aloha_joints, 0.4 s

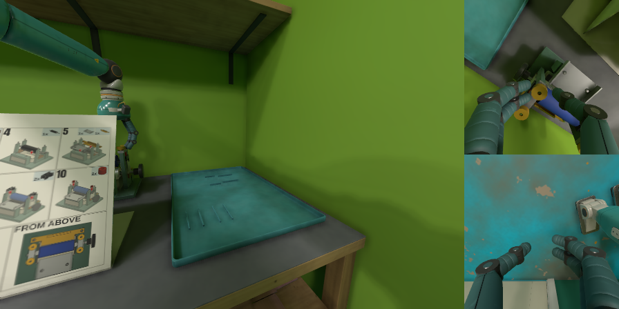R joints -1 34 -76 53 -31 -19 37, -83 -336 347, 0 0 -100, 34 94 0, 33, tips 0 -26 146, 12 24 147, -12 24 147. L joints 104 124 -106 76 -70 80 163, 260 719 974, 1 0 -100, -97 -23 -1, 33, tips 0 25 146, 12 -25 147, -12 -25 147. Torso joints 448. Base. Head 46 11. Camera 170 67 1045, 68 70 -19, 72 -70 0
[1.812, 2.166, -1.847, 1.326, -1.221, 1.405, 2.843, 0.26, 0.000, 0.025, 0.146, 0.012, -0.025, 0.147, -0.012, -0.025, 0.147, -0.019, 0.597, -1.325, 0.931, -0.535, -0.327, 0.649, 0.26, 0.000, -0.026, 0.146, 0.012, 0.024, 0.147, -0.012, 0.024, 0.147, 0.448, 0.000, 0.000, 0.000, 0.801, 0.192]

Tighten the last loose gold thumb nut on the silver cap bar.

[1.806, 2.164, -1.844, 1.326, -1.221, 1.403, 2.878, 0.21, 0.000, 0.020, 0.146, 0.012, -0.020, 0.147, -0.012, -0.020, 0.147, -0.019, 0.596, -1.324, 0.929, -0.536, -0.327, 0.649, 0.26, 0.000, -0.026, 0.146, 0.012, 0.024, 0.147, -0.012, 0.024, 0.147, 0.448, 0.000, 0.000, 0.000, 0.801, 0.191]
